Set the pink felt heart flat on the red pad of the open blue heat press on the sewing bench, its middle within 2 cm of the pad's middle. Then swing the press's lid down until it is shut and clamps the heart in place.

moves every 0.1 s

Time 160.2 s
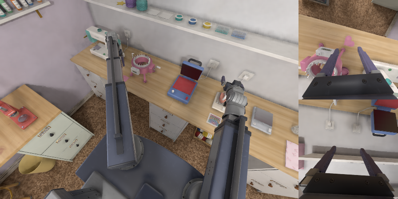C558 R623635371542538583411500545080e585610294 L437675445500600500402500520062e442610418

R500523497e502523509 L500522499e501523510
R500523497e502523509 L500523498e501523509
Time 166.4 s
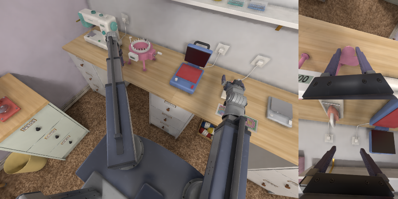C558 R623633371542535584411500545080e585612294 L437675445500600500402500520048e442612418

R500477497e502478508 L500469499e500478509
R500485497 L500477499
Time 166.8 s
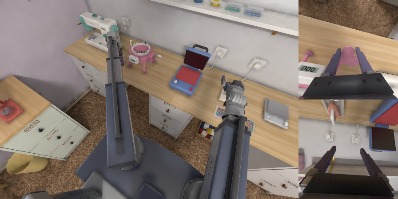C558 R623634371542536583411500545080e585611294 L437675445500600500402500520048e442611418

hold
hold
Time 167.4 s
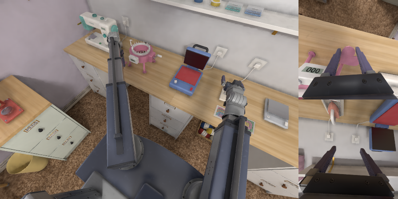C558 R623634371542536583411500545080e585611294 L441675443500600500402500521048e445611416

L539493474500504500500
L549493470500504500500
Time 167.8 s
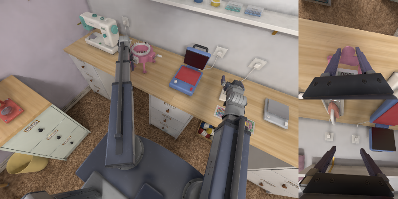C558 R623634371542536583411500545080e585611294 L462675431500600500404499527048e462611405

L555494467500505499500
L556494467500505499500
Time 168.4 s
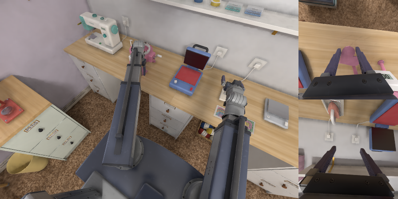C558 R623634371542536583411500545080e585611294 L483675420500600500406500533048e482611392

hold
hold
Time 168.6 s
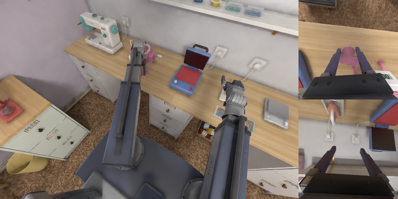C558 R623634371542536583411500545080e585611294 L483675420500600500406500533048e482611392

L500494499
L504494498
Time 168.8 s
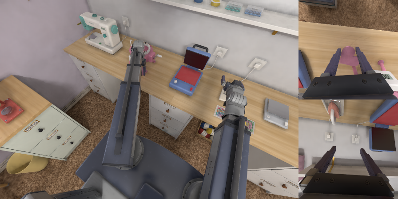C558 R623634371542536583411500545080e585611294 L483675420500600500406500533048e482611392

L510494495500501500500
L522494489500502500500
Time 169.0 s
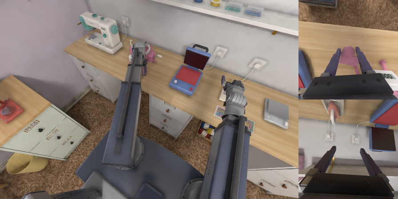C558 R623634371542536583411500545080e585611294 L486675419500600500406500534048e483611391

L537494483500503500500
L549494480500504500500
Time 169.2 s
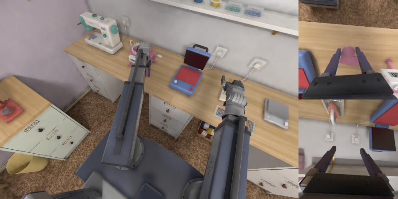C558 R623634371542536583411500545080e585611294 L495675415500600500407500536048e489611388

L557494480500504499500
L562495484500504499500
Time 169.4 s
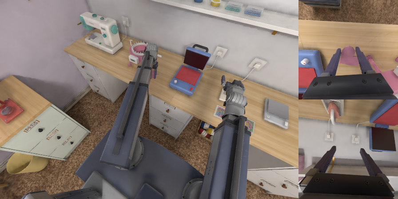C558 R623634371542536583411500545080e585611294 L507675411500600500408500539048e499611385

L563495490500505499500
L563495496500505499500
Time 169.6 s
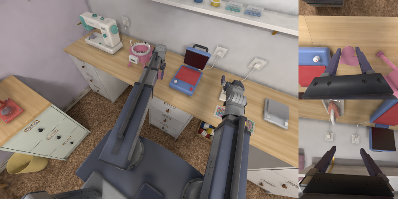C558 R623634371542536583411500545080e585611294 L520675410500600500410500543048e510611383

L563495501500504499500
L563495505500504500500
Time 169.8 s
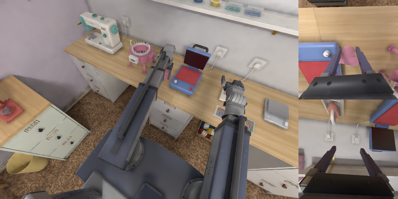C558 R623634371542536583411500545080e585611294 L534675411500600500411500545048e521611384

L564495507500504500500
L564495507500504499500
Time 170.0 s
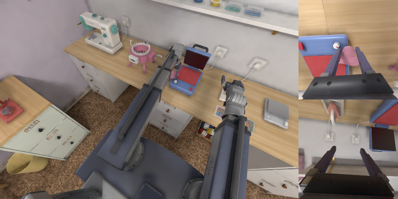C558 R623634371542536583411500545080e585611294 L547675413500600500412500548048e533611387

L563494507500503499500
L557494507500503499500
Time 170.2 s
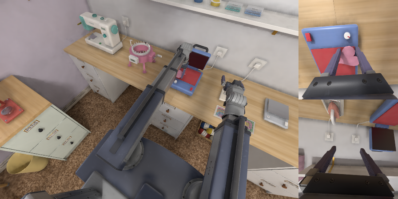C558 R623634371542536583411500545080e585611294 L557675414500600500413500549048e544611390

L547494506500503500500
L534494504
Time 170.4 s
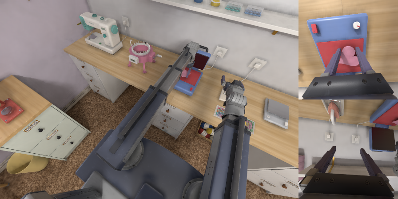C558 R623634371542536583411500545080e585611294 L569675416500600500414500552048e554611392

L522494502
L512494501501501499500
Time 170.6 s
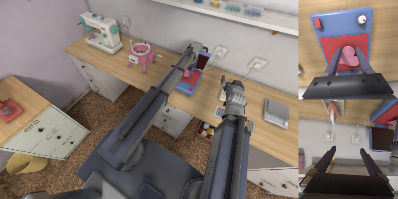C558 R623634371542536583411500545080e585611294 L573675417500600500414500552048e558611393

hold
hold
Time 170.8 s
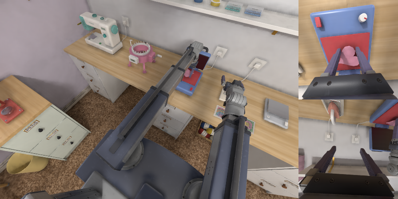C558 R623634371542536583411500545080e585611294 L574675417501600500415500552048e559611393

hold
hold
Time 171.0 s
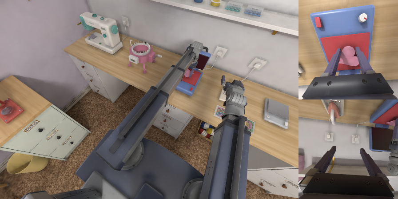C558 R623634371542536583411500545080e585611294 L574675417501600500415500552048e559611393

hold
L501495499
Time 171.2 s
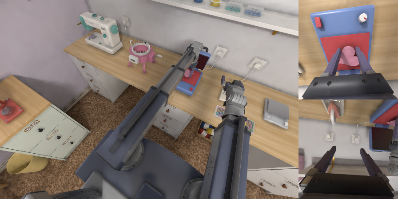C558 R623634371542536583411500545080e585611294 L573675417501600500415500552048e559611393

R501499498
R501500498 L501497498
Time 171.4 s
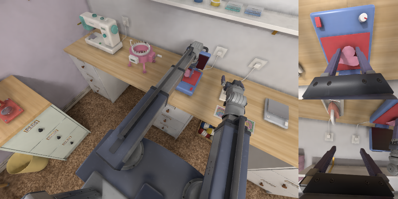C558 R623634371542536583411500545080e585611294 L574675417501600500415500552048e559611393

R500501497 L500498498
R500501497 L500498499
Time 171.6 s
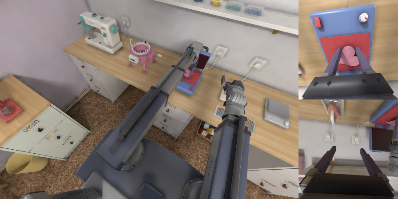C558 R623634371542536583411500545080e585611294 L574675417501600500415500552048e559611393

R500501498 L500498499
R500501498 L500498499
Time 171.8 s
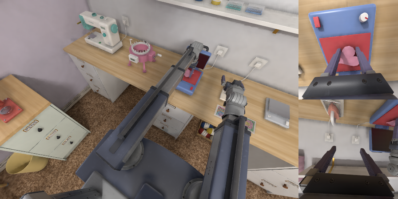C558 R623634371542536583411500545080e585611294 L574675417501600500415500552048e559611393

R500502498 L500498499
R501502497 L500498499
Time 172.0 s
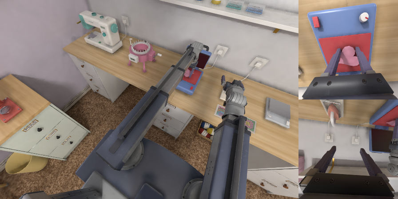C558 R623634371542536583411500545080e585611294 L574675417501600500415500552048e559611393

R501501497 L501498499
R500501498 L501498499
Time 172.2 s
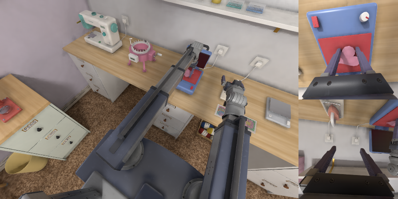C558 R623634371542536583411500545080e585611294 L574675417501600500415500552048e559611393

R500500498
R500499498 L500496498
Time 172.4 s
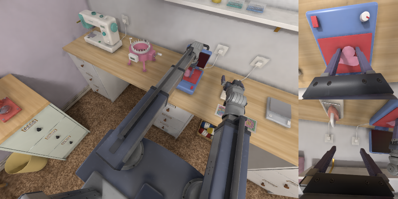C558 R623634371542536583411500545080e585611294 L574675417501600500415500552048e559611393

hold
hold
